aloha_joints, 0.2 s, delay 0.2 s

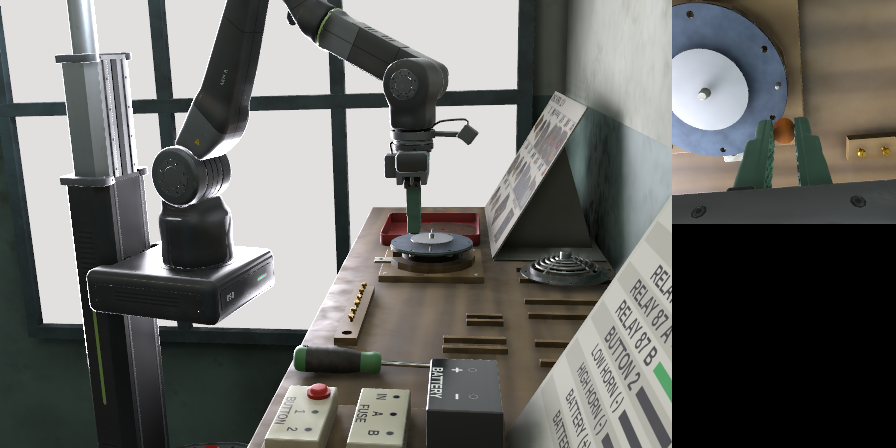R joints 6 35 82 0 63 -19, 554 -118 95, 0 -1 -100, 23 -97 1, 15. Torso joints 424. Base. Camera 893 -1253 378, -38 90 -23, 93 38 -4
[0.104, 0.606, 1.435, -0.006, 1.098, -0.332, 0.14, 0.424, 0.000, 0.000, 0.000]

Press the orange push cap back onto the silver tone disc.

[-0.030, 0.589, 1.419, -0.001, 1.135, -0.201, 0.07, 0.424, 0.000, 0.000, 0.000]
